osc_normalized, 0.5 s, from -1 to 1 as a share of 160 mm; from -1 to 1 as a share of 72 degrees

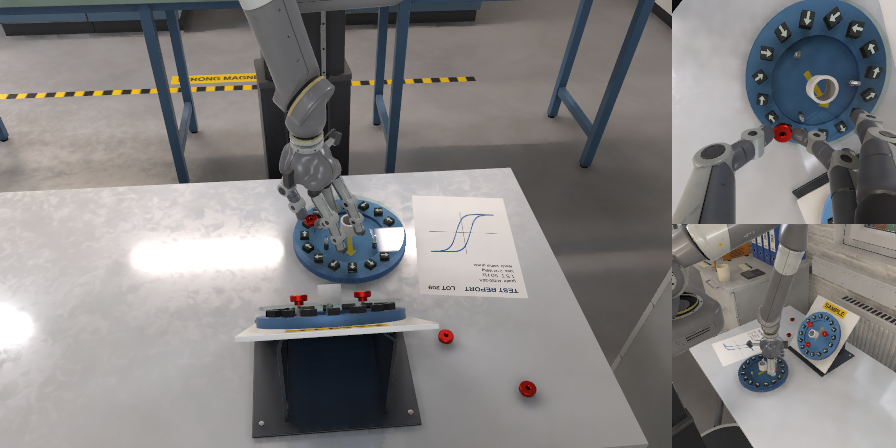R 344 -57 828, 0 2 -100, 74 67 1, 22, tips 0 -25 175, 30 96 176, 0 20 178, -30 94 177. Base. Camera 1176 -184 1600, -71 15 -69, 20 98 1

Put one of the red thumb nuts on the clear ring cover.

[0.114, 0.149, -0.085, -0.002, -0.007, 0.109, 0.91, 0.000, 0.000, 0.000, 0.000, 0.000, 0.000, 0.000, 0.000, 0.000, 0.000, 0.000, 0.000, 0.000, 0.000, 0.000]
